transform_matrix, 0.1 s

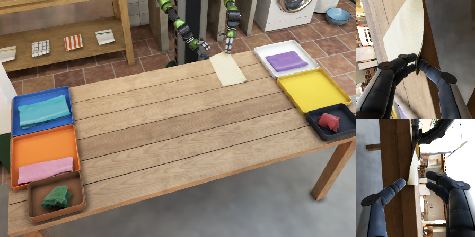R 435 -62 8, 87 49 -2, 2 1 100, 39, tips 0 -29 145, 12 27 147, -12 28 147. L 488 65 25, 68 -39 -62, -53 31 -79, 0, tips 0 9 146, 12 -6 147, -12 -4 147. Base. Camera 2161 -784 1393, -64 19 -74, 29 96 0
right matrix: -0.490 0.020 0.871 0.435 0.872 0.009 0.490 -0.062 0.002 1.000 -0.022 0.008; gripper: 0.039; thumb: 0.000 -0.029 0.145; index: 0.012 0.027 0.147; middle: -0.012 0.028 0.147
left matrix: -0.499 -0.533 0.683 0.488 -0.867 0.310 -0.390 0.065 -0.004 -0.787 -0.617 0.025; gripper: 0.000; thumb: 0.000 0.009 0.146; index: 0.012 -0.006 0.147; middle: -0.012 -0.004 0.147
base: 0.000 0.000 0.000

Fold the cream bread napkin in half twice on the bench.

right matrix: -0.490 -0.045 0.870 0.443 0.872 -0.026 0.489 -0.060 0.001 0.999 0.052 -0.006; index: 0.012 0.027 0.146
left matrix: -0.499 -0.533 0.684 0.488 -0.867 0.310 -0.390 0.065 -0.004 -0.787 -0.617 0.025; thumb: 0.000 0.005 0.144; index: 0.012 -0.002 0.145; middle: -0.012 -0.001 0.145
